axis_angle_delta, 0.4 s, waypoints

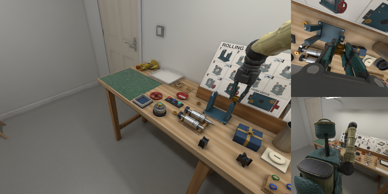R 853 -55 170, 0 0 -100, -26 -97 0, 26. Base. Head 32 35. Camera 125 45 568, 69 43 -58, 52 -85 0

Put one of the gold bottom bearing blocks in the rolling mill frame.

position: 0.2 0.0 -1.2; rotation: -0.99 -0.15 0.02 0.3; gripper: 1.5
base: 0.0 0.0 0.0
